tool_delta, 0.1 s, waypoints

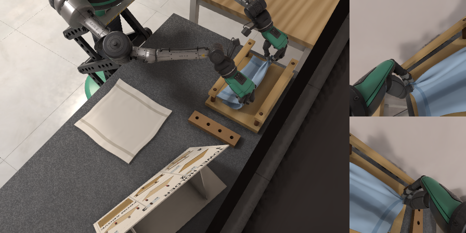R 250 980 658, 11 99 -7, 81 -13 -57, 0, tips 14 38 126, 26 49 125, 7 54 127, -10 43 56, -22 42 51. L 386 979 846, 10 99 -7, -81 13 57, 1, tips 16 -30 124, 24 -46 124, 6 -46 125, -10 -43 56, -22 -42 51. Base. Camera 1077, 0 86 51, 100 0 0

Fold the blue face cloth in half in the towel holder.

R500499491507499500500t502516494i497493497m499493496r500500500l501498500 L500502491499500500499t500491498i499504499m499504498r500500500l501501501 B500500500
